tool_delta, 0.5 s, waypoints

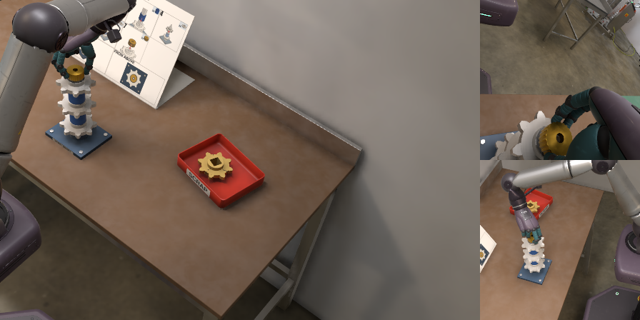R -263 1079 1258, 0 100 0, -96 0 -27, 35, tips 14 22 124, 25 71 125, 6 72 125, -10 43 56, -22 42 51. Camera 1320, 11 73 68, 99 -15 0

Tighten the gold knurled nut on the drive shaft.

R500500500500500582486t504532489i497484495m500484495r500499500l500500500
